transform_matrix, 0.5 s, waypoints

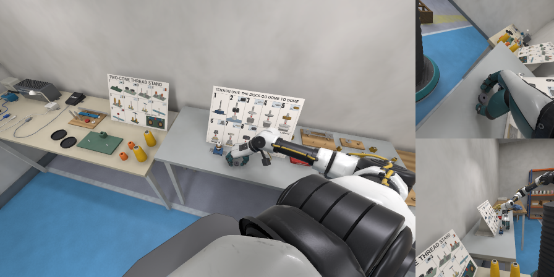R 319 -379 15, 0 0 -100, 62 78 0, 36, tips 15 21 124, 24 72 125, 7 72 125, -10 41 64, -22 39 57. Base. Head -32 50. Camera 56 -47 688, 54 -34 -77, -53 -85 0
matrix: -0.785 0.620 0.000 0.319 0.620 0.785 -0.001 -0.379 0.000 -0.001 -1.000 0.015; gripper: 0.036; thumb: 0.015 0.021 0.124; index: 0.024 0.072 0.125; middle: 0.007 0.072 0.125; ring: -0.010 0.041 0.064; little: -0.022 0.039 0.057
base: 0.000 0.000 0.000
head: -0.560 0.873

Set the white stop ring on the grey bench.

matrix: -0.785 0.620 0.000 0.320 0.620 0.785 -0.001 -0.378 0.000 -0.001 -1.000 0.028; middle: 0.007 0.073 0.125; ring: -0.010 0.040 0.066; little: -0.021 0.039 0.060
